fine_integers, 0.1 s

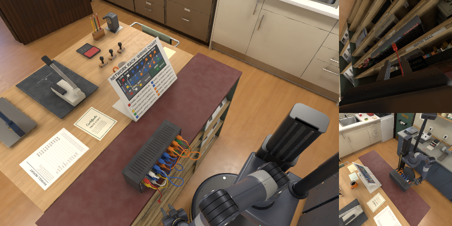R 353 -322 788, -29 -73 -62, 89 -44 11, 31. Base. Camera 574 -153 2005, -47 -33 -82, -58 82 0
35297,-32231,78839,21006,12268,-9205,3054,0,0,0

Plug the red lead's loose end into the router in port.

34816,-33976,76950,21443,13644,-9100,3054,-4,6,1
